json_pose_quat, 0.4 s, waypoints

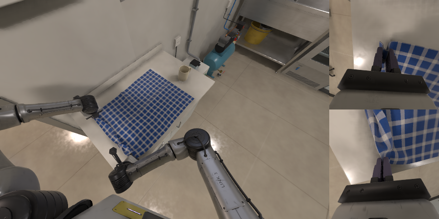R 180 197 43, 37 21 -91, 88 -40 26, 3. L 343 544 45, -7 41 -91, 88 -40 -25, 13. Base. Head 18 64. Camera 219 19 697, 42 14 -90, 31 -95 0
{"right": {"position": [0.180, 0.197, 0.043], "rotation": [0.017, 0.808, 0.548, 0.216], "gripper": 0.003}, "left": {"position": [0.343, 0.544, 0.045], "rotation": [0.199, -0.832, -0.512, -0.077], "gripper": 0.013}, "base": [0.000, 0.000, 0.000], "head": [0.316, 1.118]}

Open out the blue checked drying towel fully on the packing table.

{"right": {"position": [0.171, 0.201, 0.029], "rotation": [0.016, 0.808, 0.548, 0.215], "gripper": 0.000}, "left": {"position": [0.334, 0.548, 0.032], "rotation": [0.202, -0.832, -0.511, -0.075], "gripper": 0.006}, "head": [0.314, 1.118]}
